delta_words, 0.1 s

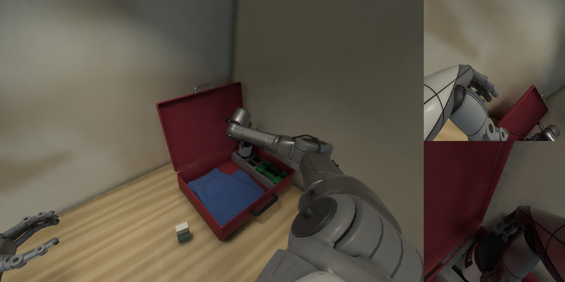R 191 587 807, 1 100 1, 65 -1 76, 62, tips 12 9 133, 25 86 135, 7 88 135, -11 81 131. L -398 432 228, 80 0 61, 60 3 -80, 59, tips 12 -13 134, 25 -88 136, 7 -88 135, -11 -89 132. Base. Head -41 36. Camera 1528, 0 58 81, 100 0 0

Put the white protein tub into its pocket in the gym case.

R down 5 tipaway 0 close 15t495531495i499482497m501491498r500496499 L right 0 open 1t500500500i500500500r500500500 B500500500 E500500
